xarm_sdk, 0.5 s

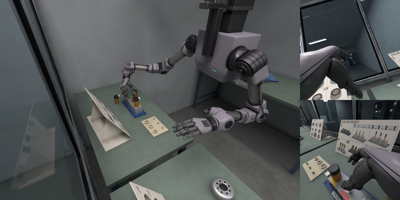R 489 -374 157, -32 52 -79, 85 53 1, 62, tips 15 8 125, 24 85 126, 5 85 125, -11 40 66, -27 37 59. L 411 263 280, 78 -24 -58, -62 -22 -75, 96, tips 15 12 123, 26 -105 124, 5 -106 125, -16 -106 122, -40 -102 103. Base. Camera 730 686 786, -31 -78 -54, -93 37 0
right.set_servo_cartesian([488.5, -373.8, 157.4, 179.4, -37.8, 122.3])
right.set_gripper_position(549)
right.move_thumb(15.0, 8.3, 124.6)
right.move_index(24.0, 85.2, 125.5)
right.move_middle(5.0, 85.3, 125.4)
right.move_ring(-11.3, 40.3, 66.0)
right.move_little(-27.0, 37.4, 59.5)
left.set_servo_cartesian([411.1, 262.6, 279.9, -127.4, -18.7, -93.1])
left.set_gripper_position(850)
left.move_thumb(15.0, 12.0, 123.1)
left.move_index(25.9, -105.4, 124.4)
left.move_middle(5.0, -106.2, 125.3)
left.move_ring(-16.1, -106.3, 121.7)
left.move_little(-39.7, -102.0, 103.2)
base.move(0.0, 0.0, 0.0)

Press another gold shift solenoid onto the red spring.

right.set_servo_cartesian([503.9, -416.2, 155.8, 179.4, -40.3, 100.7])
right.set_gripper_position(552)
right.move_thumb(15.1, 9.1, 124.6)
right.move_index(24.0, 85.5, 125.5)
right.move_middle(5.0, 85.2, 125.5)
right.move_ring(-11.3, 40.3, 66.1)
right.move_little(-27.2, 37.2, 58.8)
left.set_servo_cartesian([411.1, 262.7, 279.9, -127.4, -18.7, -93.0])
base.move(-0.1, 0.1, 0.0)
